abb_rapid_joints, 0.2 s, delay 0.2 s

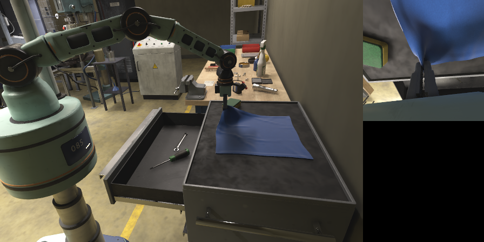R joints -33 73 -9 49 11 58 20, 674 369 1013, 0 2 -100, 9 -100 -2, 4. Torso joints 361. Camera 734 -581 1452, -25 86 -46, 97 24 -8
MoveAbsJ [-33.0,73.3,-8.8,48.8,11.1,57.7,19.7], vmax, fine, tool0;
g_MoveTo 3.6;
Set_torso [361.3];

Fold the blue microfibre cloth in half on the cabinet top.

MoveAbsJ [-25.7,70.4,-6.5,44.4,12.6,63.6,14.1], vmax, fine, tool0;
g_MoveTo 0.2;
